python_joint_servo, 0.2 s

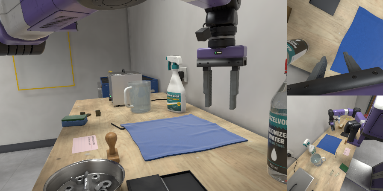R joints 61 95 -87 101 96 -92 1, 808 -122 1016, -1 0 -100, -64 77 1, 51. Torso joints 407. Camera 500 -585 1140, 22 96 -18, 97 -23 -5
arm.servo_j([1.061, 1.662, -1.521, 1.765, 1.675, -1.609, 0.009])
arm.gripper.move(0.051)
torso.move(0.407)

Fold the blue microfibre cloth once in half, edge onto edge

arm.servo_j([0.934, 1.652, -1.545, 1.637, 1.649, -1.592, -0.081])
arm.gripper.move(0.046)
